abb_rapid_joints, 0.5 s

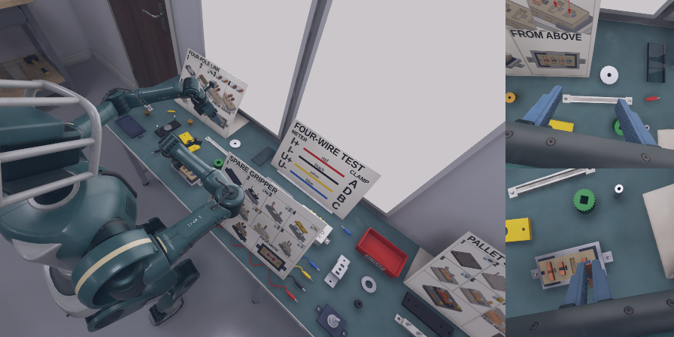R joints 82 2 -91 98 -118 90 94, 413 90 112, 34 3 -94, 6 -100 -1, 9. L joints 74 36 -62 84 -120 85 36, 621 210 184, 43 -5 -90, -8 -100 1, 77. Torso joints 318. Base. Camera 142 -472 953, 44 38 -81, 73 -67 9
T_ROB_R: MoveAbsJ [82.3,1.5,-91.2,98.0,-117.7,90.2,93.5], vmax, fine, tool0;
T_ROB_R: g_MoveTo 8.8;
T_ROB_L: MoveAbsJ [74.3,36.3,-62.1,83.5,-119.9,85.2,35.7], vmax, fine, tool0;
T_ROB_L: g_MoveTo 77.2;
Set_torso [318.4];
Set_base [0.0,0.0,0.0];

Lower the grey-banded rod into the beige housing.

T_ROB_R: MoveAbsJ [77.7,-7.8,-95.1,85.0,-122.1,84.2,90.9], vmax, fine, tool0;
T_ROB_R: g_MoveTo 0.5;
Set_base [-0.1,0.2,0.0];
